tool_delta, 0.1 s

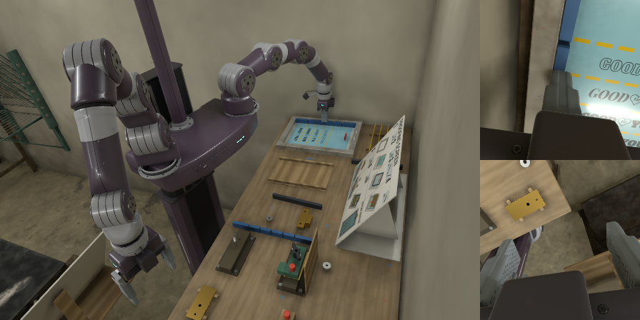R -291 607 428, 0 100 0, -66 0 -75, 94. L 290 864 1431, 1 100 2, -41 2 -91, 0. Base. Camera 904, -9 59 80, 99 15 0

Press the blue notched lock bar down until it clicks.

R500500500 L499502507499500500500 B500500500
